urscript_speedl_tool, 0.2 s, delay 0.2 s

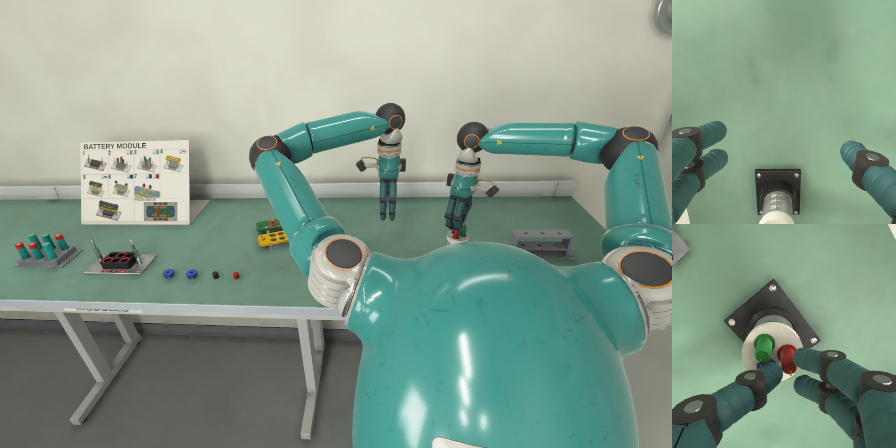R 302 515 835, -3 100 -3, -65 -4 -76, 7, tips 0 -10 145, 12 15 146, -12 15 146. L 118 468 871, 0 100 0, 15 0 99, 85, tips 0 52 146, 12 -50 146, -12 -50 146. Camera 645, -3 51 86, 100 5 0

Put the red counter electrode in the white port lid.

speedl(in_tool([-0.001, -0.005, -0.006, 0.00, 0.00, 0.00]), a=5) # right
rq_move(241) # right
set_thumb([0.000, 0.000, 0.000]) # right
set_index([0.000, 0.000, 0.000]) # right
set_middle([0.000, 0.000, 0.000]) # right
speedl(in_tool([0.000, 0.000, 0.000, 0.00, 0.00, 0.00]), a=5) # left
rq_move(82) # left
set_thumb([0.000, 0.000, 0.000]) # left
set_index([0.000, 0.000, 0.000]) # left
set_middle([0.000, 0.000, 0.000]) # left
